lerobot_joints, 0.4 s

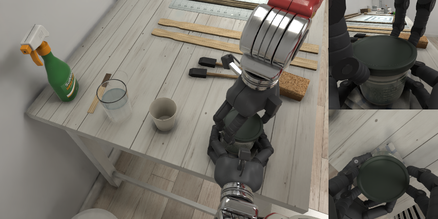R joints 111 33 -108 110 -83 76 22, 474 -111 86, 0 0 -100, -60 -80 0, 75, tips 19 -46 146, 18 45 146, -18 45 146, -18 -46 146. L joints 84 31 -113 104 -119 -11 -81, 472 -107 38, 14 -96 -26, -99 -14 0, 72, tips 18 42 146, 18 -46 147, -18 -46 146, -18 42 146. Torso joints 331. Camera 495 198 561, 27 -50 -82, -93 -37 -8
{"right_j1.pos": 110.7, "right_j2.pos": 32.8, "right_j3.pos": -108.0, "right_j4.pos": 110.3, "right_j5.pos": -83.2, "right_j6.pos": 76.2, "right_j7.pos": 22.0, "right_grip.pos": 59, "right_thumb_x.pos": 19.5, "right_thumb_y.pos": -45.6, "right_thumb_z.pos": 146.1, "right_index_x.pos": 18.4, "right_index_y.pos": 45.3, "right_index_z.pos": 146.3, "right_middle_x.pos": -18.4, "right_middle_y.pos": 45.0, "right_middle_z.pos": 146.4, "right_ring_x.pos": -18.4, "right_ring_y.pos": -45.7, "right_ring_z.pos": 146.2, "left_j1.pos": 84.4, "left_j2.pos": 30.8, "left_j3.pos": -113.5, "left_j4.pos": 104.0, "left_j5.pos": -119.4, "left_j6.pos": -10.6, "left_j7.pos": -81.3, "left_grip.pos": 57, "left_thumb_x.pos": 18.4, "left_thumb_y.pos": 42.3, "left_thumb_z.pos": 146.3, "left_index_x.pos": 18.4, "left_index_y.pos": -45.9, "left_index_z.pos": 147.2, "left_middle_x.pos": -18.4, "left_middle_y.pos": -45.7, "left_middle_z.pos": 146.4, "left_ring_x.pos": -18.4, "left_ring_y.pos": 41.9, "left_ring_z.pos": 146.3, "t1.pos": 331.5}

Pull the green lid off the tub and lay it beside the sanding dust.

{"right_j1.pos": 113.0, "right_j2.pos": 33.4, "right_j3.pos": -106.0, "right_j4.pos": 110.3, "right_j5.pos": -80.2, "right_j6.pos": 78.8, "right_j7.pos": 21.0, "right_grip.pos": 48, "right_thumb_x.pos": 18.4, "right_thumb_y.pos": -9.4, "right_thumb_z.pos": 137.6, "right_index_x.pos": 18.4, "right_index_y.pos": -7.5, "right_index_z.pos": 128.7, "right_middle_x.pos": -18.4, "right_middle_y.pos": -6.0, "right_middle_z.pos": 129.4, "right_ring_x.pos": -18.4, "right_ring_y.pos": 6.9, "right_ring_z.pos": 128.6, "left_j1.pos": 84.8, "left_j2.pos": 30.7, "left_j3.pos": -114.1, "left_j4.pos": 103.8, "left_j5.pos": -119.6, "left_j6.pos": -11.3, "left_j7.pos": -80.9, "left_grip.pos": 45, "left_thumb_x.pos": 18.3, "left_thumb_y.pos": 4.3, "left_thumb_z.pos": 134.7, "left_index_x.pos": 18.4, "left_index_y.pos": 6.3, "left_index_z.pos": 130.2, "left_middle_x.pos": -18.4, "left_middle_y.pos": 11.4, "left_middle_z.pos": 125.4, "left_ring_x.pos": -18.4, "left_ring_y.pos": -12.5, "left_ring_z.pos": 124.5, "t1.pos": 331.5}
